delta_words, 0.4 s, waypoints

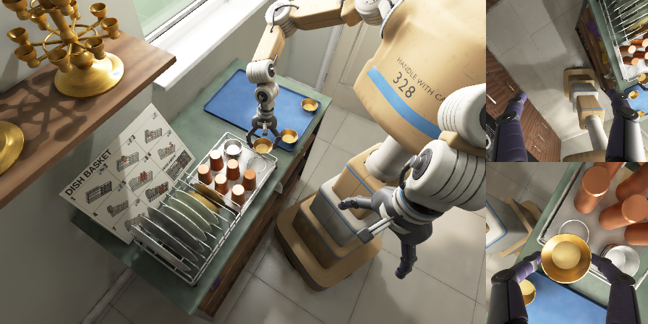R 83 893 633, -1 97 -24, -100 1 7, 71, tips 0 -46 146, 0 41 146. L 242 510 155, 0 100 0, -52 0 86, 126, tips 0 75 146, 0 -74 147. Base. Camera 1848, 1 85 53, 100 -1 0

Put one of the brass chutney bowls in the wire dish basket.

R left 16 down 15 near 35 cw 1 close 15t500504500i500494500 L right 0 tipaway 0 B500500500
